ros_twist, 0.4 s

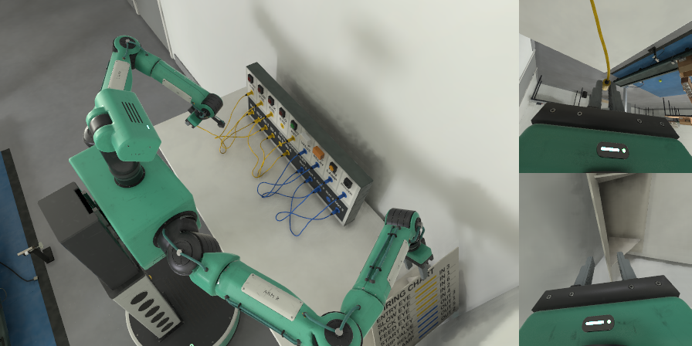R 570 -652 1093, 11 -51 -85, 11 86 -50, 44. L 427 376 988, -23 60 -77, -94 -35 0, 13. Base. Camera -26 -627 2127, 37 43 -82, 77 -64 0

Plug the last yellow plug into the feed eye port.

right_twist: {linear: {x: 0.000, y: -0.001, z: -0.001}, angular: {x: 0.00, y: 0.00, z: 0.00}}
right_gripper: {position: 0.044}
left_twist: {linear: {x: 0.020, y: -0.065, z: 0.037}, angular: {x: -0.01, y: 0.00, z: -0.62}}
left_gripper: {position: 0.000}
cmd_vel: {linear: {x: 0.000, y: 0.000}, angular: {z: 0.000}}
